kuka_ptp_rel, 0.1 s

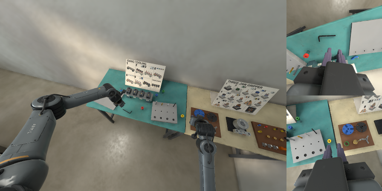R joints -3 12 -3 112 -2 -72 9, 532 -294 1105, 61 -11 -79, -4 -99 11, 20. L joints 65 43 -94 78 -56 -20 -87, 536 305 1000, 18 2 -98, 45 89 10, 21. Torso joints 679. Base. Head 15 60. Camera 225 17 1796, 49 13 -86, 26 -97 0

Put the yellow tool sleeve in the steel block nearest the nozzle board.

L: PTP_REL {A1 -0.66, A2 1.05, A3 1.61, A4 1.89, A5 -0.51, A6 -1.58, A7 6.45}
